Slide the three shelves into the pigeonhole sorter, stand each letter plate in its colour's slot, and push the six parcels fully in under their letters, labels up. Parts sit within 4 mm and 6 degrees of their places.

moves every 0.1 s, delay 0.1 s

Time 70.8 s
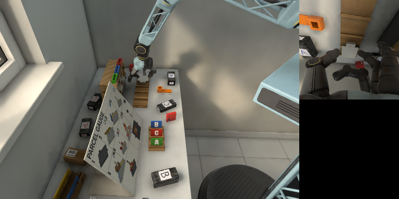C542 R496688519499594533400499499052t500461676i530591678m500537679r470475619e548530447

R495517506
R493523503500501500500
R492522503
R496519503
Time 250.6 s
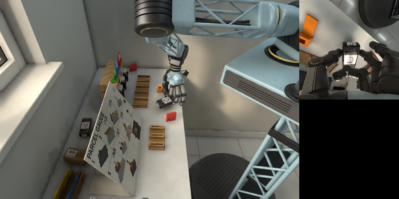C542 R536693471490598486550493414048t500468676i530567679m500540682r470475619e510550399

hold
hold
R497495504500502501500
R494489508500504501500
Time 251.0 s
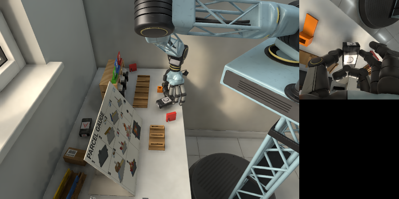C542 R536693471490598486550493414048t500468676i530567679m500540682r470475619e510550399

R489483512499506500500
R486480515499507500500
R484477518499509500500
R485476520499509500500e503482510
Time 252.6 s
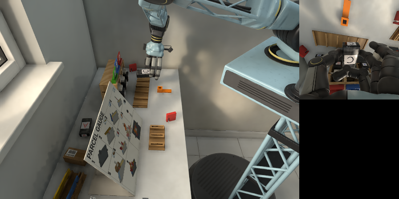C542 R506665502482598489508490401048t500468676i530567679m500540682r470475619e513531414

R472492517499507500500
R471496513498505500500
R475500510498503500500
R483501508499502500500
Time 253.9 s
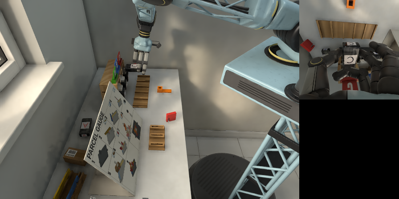C542 R490663510481598488498488401048t500468676i530567679m500540682r470475619e512534420

R487501500
R487501500
R486501500
R486501501e498508499
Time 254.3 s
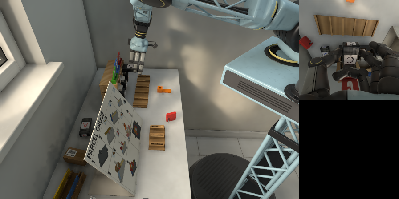C542 R485663510481598488498488401048t500468676i530567679m500540682r470475619e512535420

R487501501
R487501501
R487500500
R487500500
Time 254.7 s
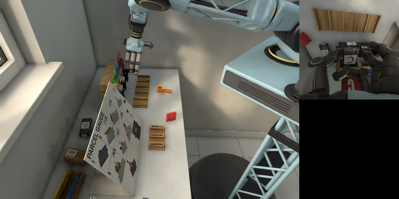C542 R480664510481598488498488401048t500468676i530567679m500540682r470475619e511538420

R490500500
R493500500
hold
R499499500
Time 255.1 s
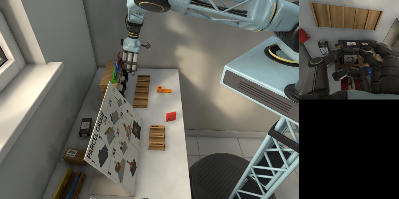C542 R476664510481598488498488401048t500468676i530567679m500540682r470475619e511539420

hold
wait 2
R500500500t500494501m500486498
Rt500493501
Rt500493501
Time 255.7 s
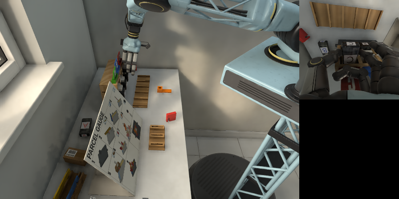C542 R475664510481598489498488401050t500464676i530567679m500537682r470475619e511539420

R499500500t500498499m500490498
R499501500t500505498
R499501500t500510498m500492498
R499501501
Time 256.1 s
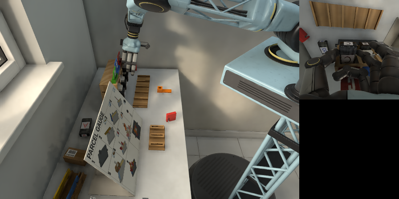C542 R475664510481598489498488401050t500459676i530567679m500532681r470475619e511539420

hold
R500500500m500490498
Rt500508499m500488497
hold
Rt500509498m500487497
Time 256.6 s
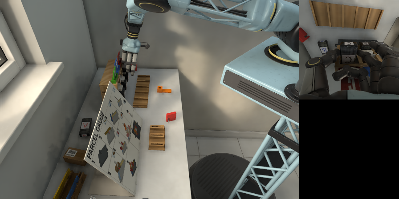C542 R475664510481598489498488401049t500461676i530567679m500533681r470475619e511539420

Rt500510498
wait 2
R500499499
R500499497
R500499497
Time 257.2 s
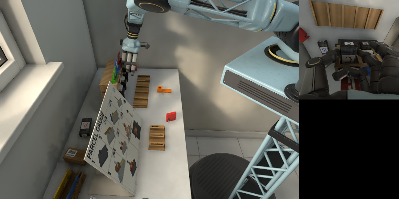C542 R475664510481598489498488401049t500461676i530567679m500533681r470475619e511539420

R499500497
hold
hold
hold
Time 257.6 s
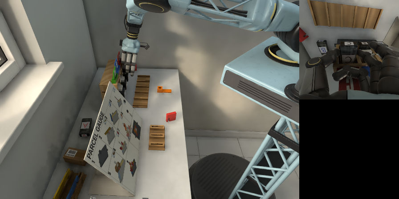C542 R474664509481598489498488401049t500461676i530567679m500533681r470475619e511539419

Rt500492500m500505500
Rm500506501
Rt500491501m500506501
Rt500494500m500504499
Rt500498500
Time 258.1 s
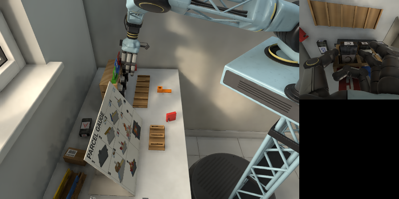C542 R474664509481598489498488401060t500455676i530567679m500538682r470475619e511539419

Rt500500499m500502499
Rm500502499
Rm500502499
Rm500502499
Rm500502499
Rm500502499
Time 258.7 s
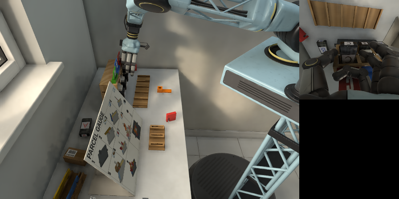C542 R474664509481598489498488401066t500453676i530567679m500542679r470475619e511539419

Rm500502499
hold
R502500500
R505500500
R509500499
R512500499
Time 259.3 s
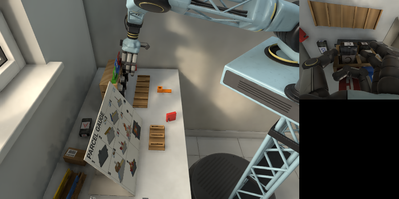C542 R475664509481598489498488401068t500453676i530567679m500544678r470475619e511539419

R514500499
R515499499
R515499499
R515500499
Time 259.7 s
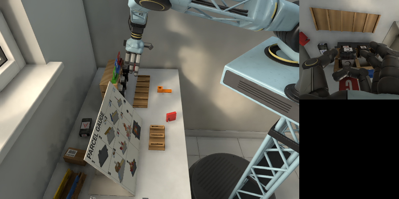C542 R480664508481597489498488401068t500453676i530567679m500544678r470475619e512537419

R513502500503501501500
R510504500507502503500
R507505500509503504500
R506505500508502504500e500501483
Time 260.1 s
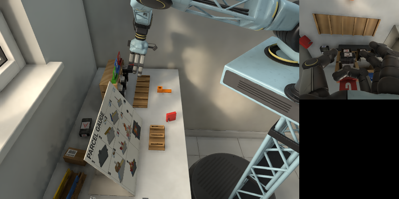C542 R485665508479597493497492400068t500453676i530567679m500544678r470475619e512535416

R504503501505501502500e499504488
Re499504493
hold
hold
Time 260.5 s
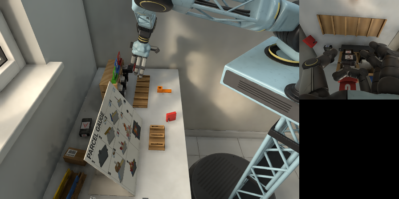C542 R487666509475597501495500400068t500453676i530567679m500544678r470475619e512536412

R500500500t500520501m500488501
Rt500518502m500490502
Rt500518501m500489501
Rt500518499m500488500
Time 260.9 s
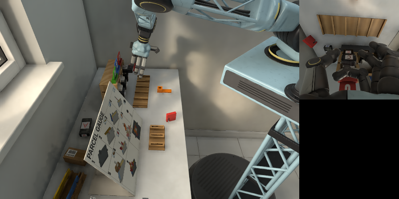C542 R487666509475597501495500400049t500465677i530567679m500537679r470475619e512536411

Rm500487499
Rm500487499
Rm500490499
Rt500502500m500494499
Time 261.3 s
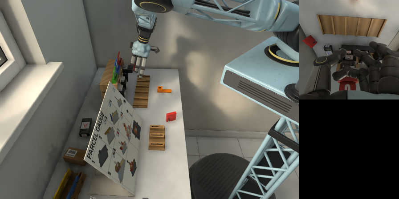C542 R487666508475597501495500400018t500481676i530567679m500522679r470475619e512536411

hold
hold
R499500500
R497501500
R494500500
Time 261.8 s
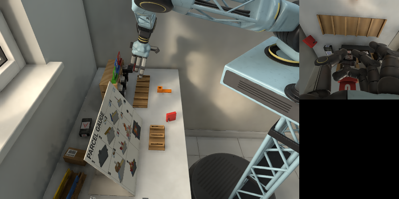C542 R487666508475597501495500400011t500483676i530567679m500517678r470475619e512536411

R492500500
R492499500
R492499500
R491499501
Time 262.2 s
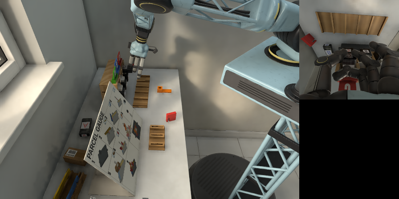C542 R484667508476597501495499400011t500483676i530567679m500517678r470475619e512537411

R491500501
R492500501
R492499501
R492499501
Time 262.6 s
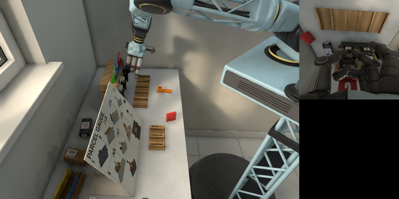C542 R481667509476597501495499400011t500483676i530567679m500517678r470475619e511538412

R492500501
R492500501
R492500500
R494500500
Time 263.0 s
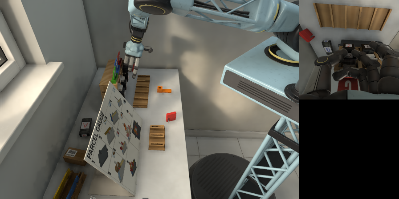C542 R477666509476597501495499400011t500483676i530567679m500517678r470475619e511538412

R495500499
hold
R496500500m500499500
Rm500498500
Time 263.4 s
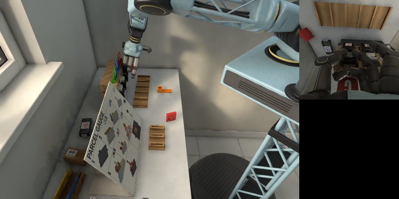C542 R476666509476597501495499400010t500483676i530567679m500517678r470475619e511539412

Rm500498499
Rm500497499
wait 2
R499500500
R502500500
R508500500
R514499500m500502501
R517498502m500502501
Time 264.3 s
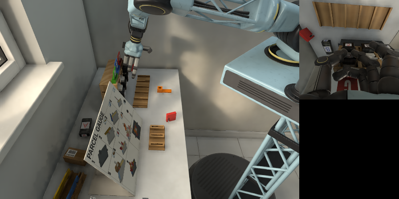C542 R477666509476597501495500400008t500483676i530567679m500515678r470475619e511538412

R516497503
R515497505499499499500
R515497505
R513498504499499499500
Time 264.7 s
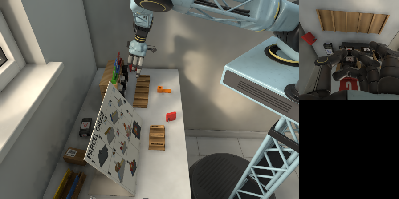C542 R483666510476597500496499400010t500483676i530567679m500516678r470475619e512536413

R509499502
hold
hold
hold
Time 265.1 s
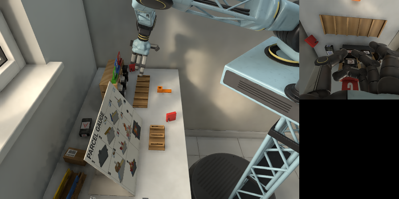C542 R487665511476597499497498400010t500483676i530567679m500516678r470475619e512535415

Rt500483500m500509499
Rt500482500
Rt500482500m500510500
Rt500483500m500513501
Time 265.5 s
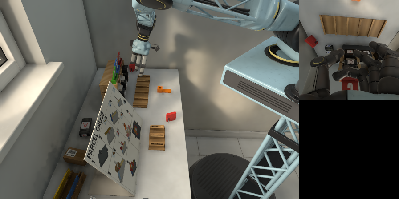C542 R487665511476597499497498400030t500470676i530567679m500524678r470475619e512535415

Rm500513501
Rm500513500
Rm500511500
hold
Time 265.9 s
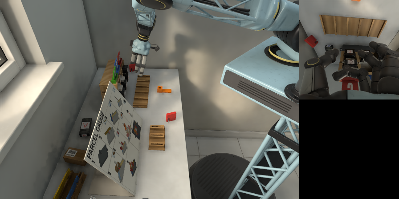C542 R487665511476597499497498400058t500457676i530567679m500539678r470475619e512535415

hold
Rt500499500
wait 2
R501501506499500499500
R501502514e498508512
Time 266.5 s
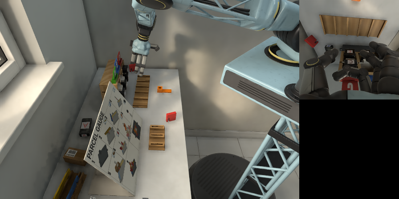C542 R487665511477597499497498400065t500456676i530567679m500544678r470475619e512535415

R500503523e498510520
R499504528499499500500e498512526
R499504529
R500505529499499500500
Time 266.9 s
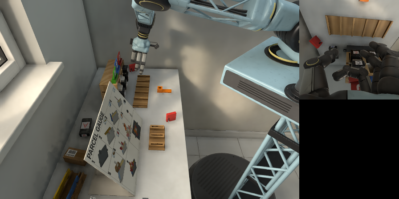C542 R487666520478597498498497400065t500456676i530567679m500544678r470475619e511538422

R500506527498499500500
R499506527
R496507528499500499500
R492508526499499499500
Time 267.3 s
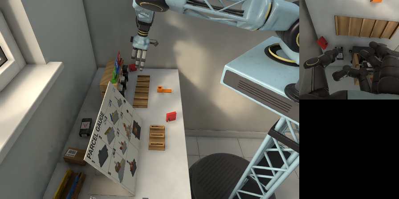C542 R487669531478597495499495400065t500456676i530567679m500544678r470475619e512543433

R488510524498499499500
R487512523498499499500
R485512523499499498500
R483511521499499498500
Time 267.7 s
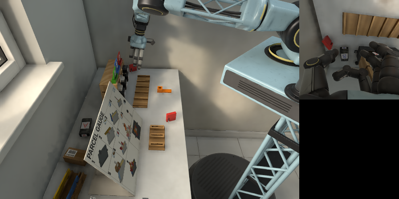C542 R482673541481598492500492400065t500456676i530567679m500544678r470475619e512550444

R479512514
R477513508500499500500
R474512502
R474512501500499500500
